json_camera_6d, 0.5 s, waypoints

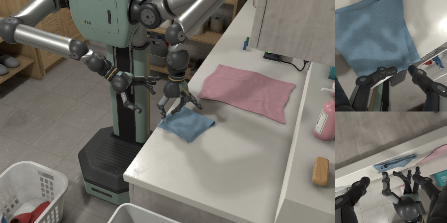R -87 -43 1333, 78 62 12, 49 -72 50, 82, tips 0 -51 145, 23 103 129, 0 49 146, -23 103 129. L 24 3 1316, -6 79 61, -91 21 -36, 21, tips 0 42 145, 23 -103 128, 0 4 138, -23 -103 128. Camera 1759, 3 -78 -62
{"right": {"position": [-0.087, -0.043, 1.333], "rotation": [-0.395, 0.327, 0.858, 0.488, -0.716, 0.498], "gripper": 0.082, "thumb": [0.000, -0.051, 0.145], "index": [0.023, 0.103, 0.129], "middle": [0.000, 0.049, 0.146], "ring": [-0.023, 0.103, 0.129]}, "left": {"position": [0.024, 0.003, 1.316], "rotation": [0.413, 0.576, -0.706, -0.909, 0.213, -0.358], "gripper": 0.021, "thumb": [0.000, 0.042, 0.145], "index": [0.023, -0.103, 0.128], "middle": [0.000, 0.004, 0.138], "ring": [-0.023, -0.103, 0.128]}}

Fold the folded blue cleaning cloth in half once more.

{"right": {"position": [-0.087, -0.043, 1.333], "rotation": [-0.395, 0.328, 0.858, 0.491, -0.714, 0.499], "gripper": 0.083, "thumb": [0.000, -0.051, 0.145], "index": [0.023, 0.102, 0.130], "middle": [0.000, 0.049, 0.146], "ring": [-0.023, 0.102, 0.129]}, "left": {"position": [0.019, -0.012, 1.301], "rotation": [0.413, 0.576, -0.705, -0.909, 0.214, -0.357], "gripper": 0.021, "thumb": [0.000, 0.042, 0.145], "index": [0.023, -0.104, 0.128], "middle": [0.000, 0.004, 0.138], "ring": [-0.023, -0.103, 0.128]}}
